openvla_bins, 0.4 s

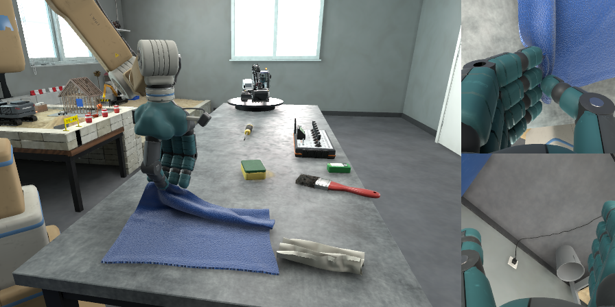R -510 164 118, 0 95 32, 82 -18 54, 156, tips 0 -96 181, 43 93 184, 14 93 184, -14 93 184, -43 93 184. L -151 54 702, 0 95 33, -33 31 -89, 0, tips 0 17 180, 43 -5 184, 14 -5 184, -14 -5 184, -43 -5 184. Camera 368, 0 -95 -32

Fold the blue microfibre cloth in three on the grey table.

128 128 128 128 128 128 255 128 128 128 128 128 128 128 128 128 128 128 128 128 128 128 112 142 109 127 177 144 0 128 128 128 128 128 128 128 128 128 128 128 128 128 128 128
